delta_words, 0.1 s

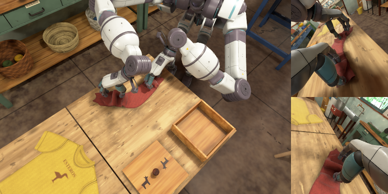R -130 822 485, -3 100 0, -99 -3 11, 54, tips 22 20 153, 30 95 155, 6 95 155. L 75 832 587, -2 100 -2, 62 3 78, 60, tips 21 -18 153, 30 -98 155, 6 -98 155. Camera 855, 3 87 50, 100 -4 0

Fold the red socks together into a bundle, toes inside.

R left 1 down 2 tipaway 0 close 1t500500500i500500500m500500500 L down 2 tipaway 0 open 1t500501500i500500500m499500500
